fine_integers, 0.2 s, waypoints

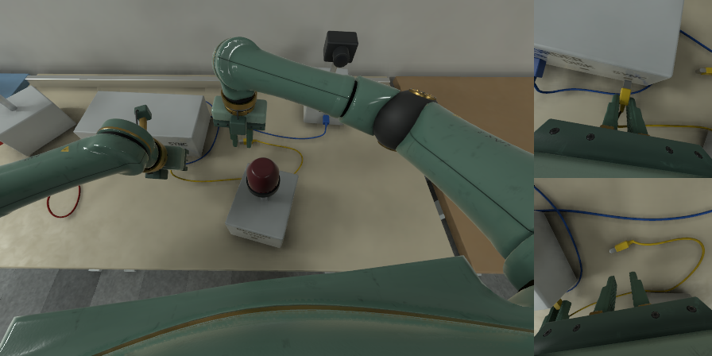R 497 12 65, -1 6 -100, -18 -98 -6, 24. L 472 182 39, 44 -6 -90, -18 -98 -3, 14. Base. Camera 148 -8 511, 47 -6 -88, -12 -99 0
49724,1204,6528,-30701,2794,241,2392,47248,18226,3858,30324,-2932,7077,1387,0,0,0

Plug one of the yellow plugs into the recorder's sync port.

49732,1200,6524,-30702,2795,242,2392,47358,18260,3928,30274,-2833,6210,3,0,0,0
